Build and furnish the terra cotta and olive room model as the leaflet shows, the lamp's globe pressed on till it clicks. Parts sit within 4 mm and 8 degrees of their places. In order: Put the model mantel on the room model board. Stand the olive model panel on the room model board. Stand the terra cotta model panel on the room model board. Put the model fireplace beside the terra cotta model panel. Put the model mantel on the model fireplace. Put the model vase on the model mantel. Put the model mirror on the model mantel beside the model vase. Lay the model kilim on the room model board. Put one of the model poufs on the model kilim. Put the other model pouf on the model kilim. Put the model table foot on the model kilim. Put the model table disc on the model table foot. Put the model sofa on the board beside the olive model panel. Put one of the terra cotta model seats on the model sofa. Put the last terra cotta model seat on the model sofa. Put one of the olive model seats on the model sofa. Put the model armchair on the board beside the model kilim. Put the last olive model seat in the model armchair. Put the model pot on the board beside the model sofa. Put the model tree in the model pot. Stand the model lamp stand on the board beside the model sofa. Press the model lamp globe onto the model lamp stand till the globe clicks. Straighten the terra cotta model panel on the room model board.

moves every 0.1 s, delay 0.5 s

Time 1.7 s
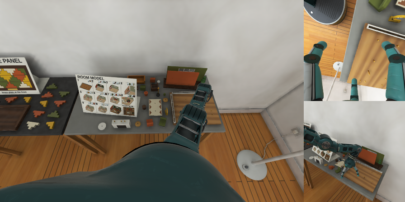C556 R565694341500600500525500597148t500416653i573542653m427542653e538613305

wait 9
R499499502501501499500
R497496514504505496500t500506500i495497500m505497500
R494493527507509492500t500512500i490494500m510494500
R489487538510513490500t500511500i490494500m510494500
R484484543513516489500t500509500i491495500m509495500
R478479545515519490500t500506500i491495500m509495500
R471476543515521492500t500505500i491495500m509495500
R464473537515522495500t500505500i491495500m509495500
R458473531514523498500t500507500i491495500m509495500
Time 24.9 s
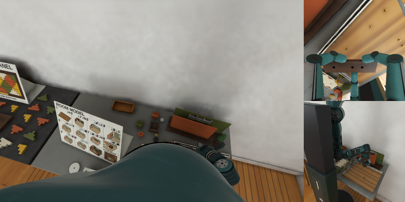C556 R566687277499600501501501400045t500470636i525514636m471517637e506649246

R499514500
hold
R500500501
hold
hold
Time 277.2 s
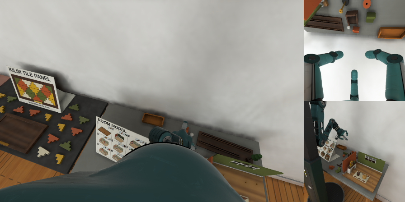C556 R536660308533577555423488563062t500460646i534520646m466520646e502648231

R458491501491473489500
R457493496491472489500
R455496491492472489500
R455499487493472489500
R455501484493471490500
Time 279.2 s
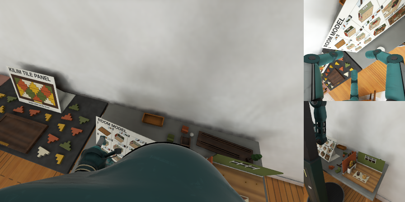C556 R443650281489591541487540409062t500460646i534520646m466520646e495649245

hold
R499503500e500503500
R500509500e500509500
R501516500e499516500
R500521500e500521500
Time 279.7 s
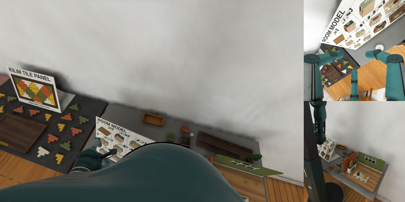C556 R442650280488591540488539409062t500460646i534520646m466520646e495649245

R500525500e503522500
R500526500e504521500
R500523500e502521500
R500521500e499521500
R500521500e500521500
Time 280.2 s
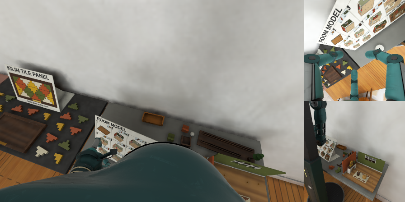C556 R442650280488591540488539409062t500460646i534520646m466520646e495649245

R500521500e500520500
R500520500e500520500
R500519500e499520500
R500519500e499520500
R500520500e499520500
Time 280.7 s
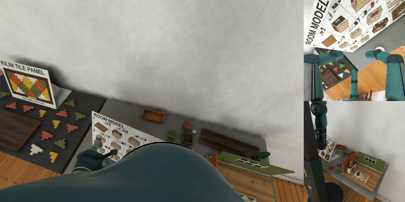C556 R442651280488591540488539409062t500460646i534520646m466520646e496649245

R500520500e499521500
R500517500e497521500
R500512500e494518500
hold
R500501500
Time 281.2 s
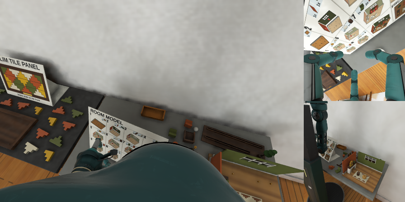C556 R442651280488591540488539409062t500460646i534520646m466520646e496649245

hold
hold
hold
R500511491496494498500
R499522483492489497500
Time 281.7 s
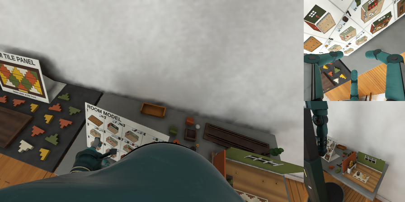C556 R442649280488591540488539409062t500460646i534520646m466520646e495649245

R498526479490484496500
R496527478488481494500
R495526476487479492500
R495525474486478491500
R495526474488479491500
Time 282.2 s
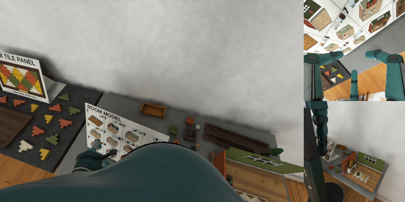C556 R442654276487593534496533406062t500460646i534520646m466520646e499649245

R496529477490482492500
R498532486493487494500
R499534496496493496500
R499532501
R500527502
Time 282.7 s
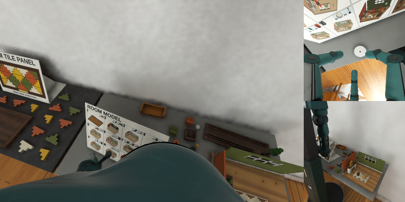C556 R439669262494600507536509407062t500460646i534520646m466520646e504649246

R500516501500500501500
hold
hold
hold
hold
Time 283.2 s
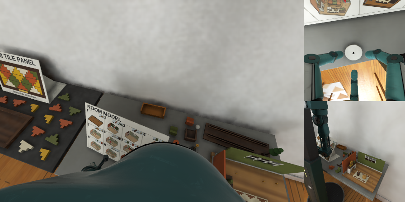C556 R438686258501600500548499412062t500460646i534520646m466520646e509649246

R500505501
R500510502
R500511502
R500509501
R501507501
R501506500
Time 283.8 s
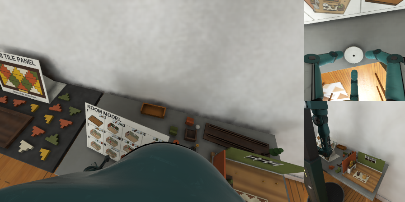C556 R438688259500600500548500412062t500460646i534520646m466520646e510649246

R500505500
R499505500
R499504500
R500505500
R500507500
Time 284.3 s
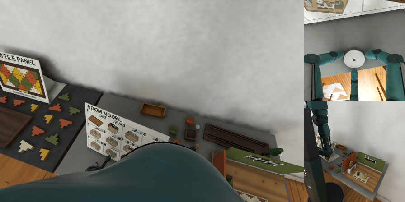C556 R438693259500600500548500412062t500460646i534520646m466520646e511649246

hold
R500508500
Ri499500501m499501501
Ri499500502
Rt500499502
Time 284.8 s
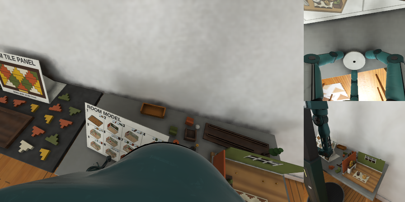C556 R438694260500600500548501412062t500461646i535520645m466520645e511649246

Rt500502499i496498497m502499497
Rt500505493i495497493m504497493
hold
Rt500504495i496498494m504498494
R501503499t500502501i499499500m501499500
Rt500501505i496498500m504498500
R501502499t500504504i493496500m507496500
Rt500505502i492495498m508495498
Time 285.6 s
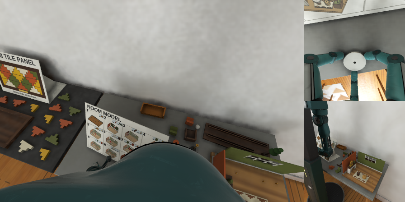C556 R438695260500600501548501412054t500464640i530517640m470518640e512649246

hold
R501503498t500505500
R502500498
R502496498
R501492499
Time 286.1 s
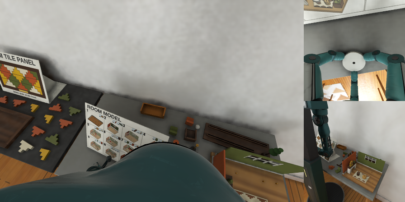C556 R438695260499600501548502412052t500464642i529517640m471517640e511649246

R500488500t500506498
R499485500500502500500
R499479500500506500500i494496498
R499472500500511500500
R499468500500514500500
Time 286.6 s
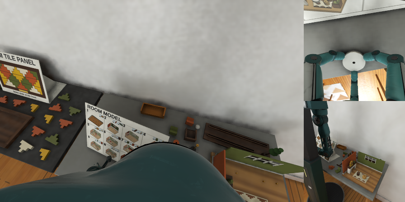C556 R438693259500600500548500412051t500465643i529517640m471517640e512649246

R500469500500514499500
R500481500499509499500
hold
hold
hold
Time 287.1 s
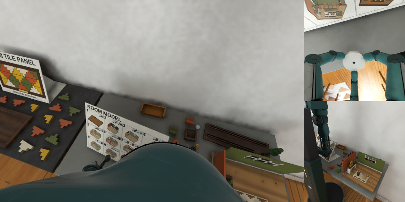C556 R438680259499600500535501406051t500465643i529517640m471517640e505649246

R500499500
R500496500e501497500
R500491500t500506497m506496498e501491500
R500484500e501484500
R500478500e500480500
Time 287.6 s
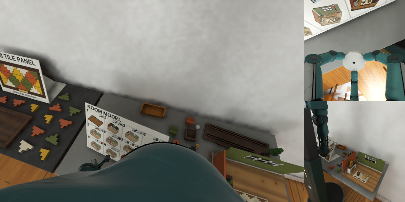C556 R438675259500600499527499404051t500465643i529517640m471517640e501649245

R500474500e498479500
R500475500e498479500
R500478500e500479500
R500479500e501479500
R500479500e501479500
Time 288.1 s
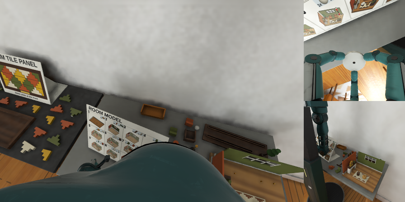C556 R438674259500600499527499404051t500465643i529517640m471517640e500649245

R500480500e501479500
R500479500e501479500
R500479500e501479500
R500478500e501479500
R500479500e501479500
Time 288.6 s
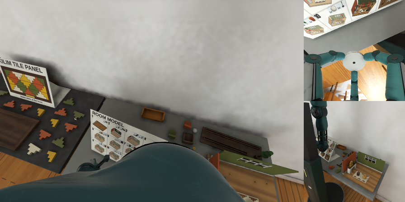C556 R438673259500600500527499404051t500465643i529517640m471517640e500649245

R500480500e502479500
R500484500e504479500
R500491500e504485500
R500497500
hold
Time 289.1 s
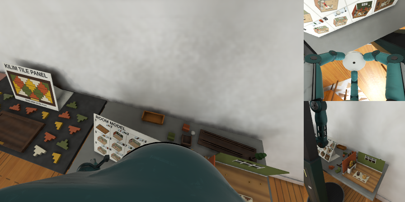C556 R438673259500600500527499404051t500465643i529517640m471517640e500649245

hold
hold
R510496511502504501500
R520492522503509501500
R527489529503512500500
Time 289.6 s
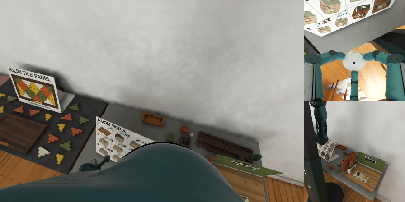C556 R438676259500600500527499404051t500465643i529517640m471517640e501649245

R529488532503514500500t500503498i494497495m506497495
R530488533503516500500t500500496i502501498m499501498
R498501499500499500500t500500497
R485506484
Rt500500499
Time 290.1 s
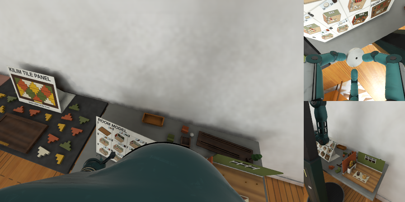C556 R445672267499600503516503401040t500470641i524514638m476514638e505649245

hold
hold
hold
hold
hold
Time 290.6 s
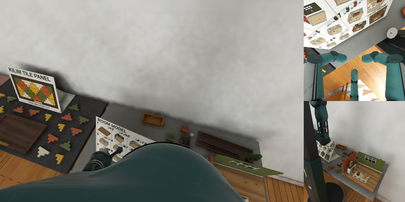C556 R448671271499600504511504401041t500471637i525515636m475514636e507649245

hold
hold
R510496510501505500500t500498500i502501500m497501500
R520492521503510500500t500494505i507504507m493504507
R527490527504514499500t500490510i508505510m492505510
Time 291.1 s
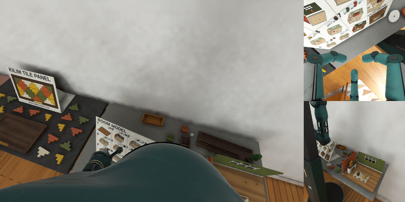C556 R448671271499600503511504401042t500471636i525515636m475514636e506649245

R531489530505517499500m493504508
R536487534505521499500t500493506m497502504
R541486538505524498500t500499501
R544485538505526498500
R546485536505528498500t500499500
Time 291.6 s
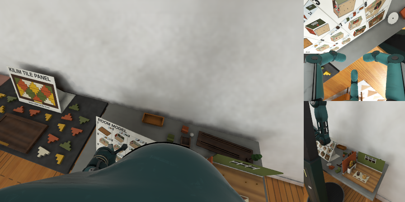C556 R455669278500600507498507400055t500465642i531518642m469518642e508649244

R548487533504528498500t500501499
R550490529503528498500t500500499
R554495523503528498500
R557499515502527498500
R559501506501526498500
